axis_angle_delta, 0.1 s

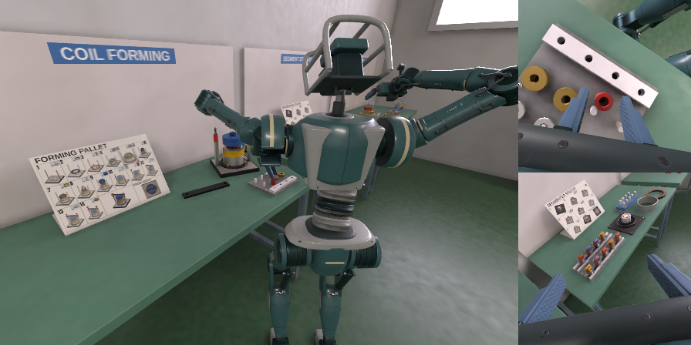R 403 -321 444, 89 0 -47, 1 -100 0, 110. L 334 167 68, -15 -40 -91, -93 37 -1, 42. Base. Camera -742 275 599, 90 -3 -43, -2 -100 2

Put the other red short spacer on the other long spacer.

right position: 0.0 0.0 0.0
left position: -0.1 -0.1 -2.1; rotation: -0.46 -0.86 0.22 0.1
